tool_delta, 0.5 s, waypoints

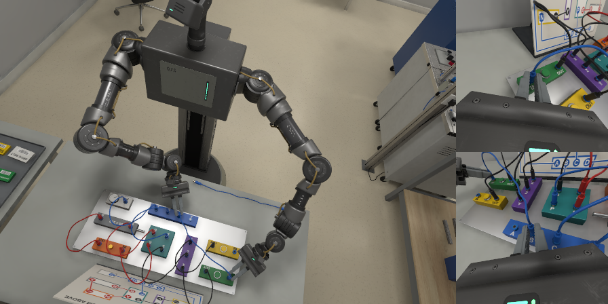R -31 1104 403, 24 53 -81, -96 0 -28, 12. L 192 1103 167, -70 49 -51, -59 -1 81, 11. Base. Camera 1986, 13 83 54, 99 -16 0

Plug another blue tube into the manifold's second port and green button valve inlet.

R501500498499501500516 L502500498500500500515
